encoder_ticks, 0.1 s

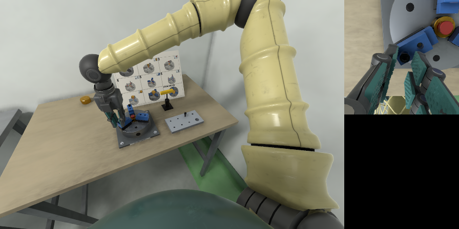R joints 128 23 66 118 -61 -69 -83, 560 55 125, 0 0 -100, -25 -97 0, 21. Torso joints 529. Base. Head -21 44. Camera 127 -30 522, 67 -26 -69, -36 -93 0
3505,2307,2803,3389,1354,1258,1102,21,529,0,0,2048,1811,2546

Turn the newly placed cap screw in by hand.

3463,2331,2846,3395,1322,1218,819,21,530,0,0,2048,1813,2546
